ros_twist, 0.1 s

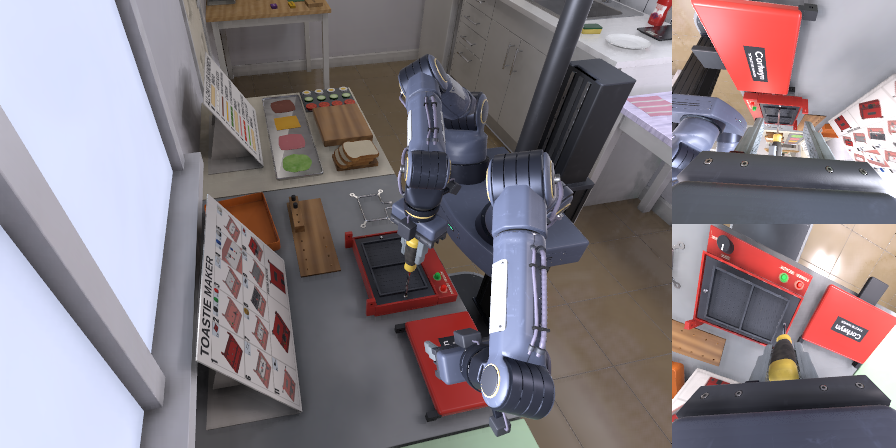R 378 265 1016, 0 -1 -100, -48 88 0, 29. L 388 484 1006, 0 -71 -71, 100 1 0, 56. Base. Camera 662 840 1691, -14 -71 -69, -98 20 -1

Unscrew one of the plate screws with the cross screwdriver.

right_twist: {linear: {x: 0.000, y: 0.000, z: 0.000}, angular: {x: 0.00, y: 0.00, z: -0.14}}
right_gripper: {position: 0.000}
left_twist: {linear: {x: 0.000, y: 0.000, z: 0.000}, angular: {x: 0.00, y: 0.00, z: 0.00}}
left_gripper: {position: 0.056}
cmd_vel: {linear: {x: 0.000, y: 0.000}, angular: {z: 0.00}}
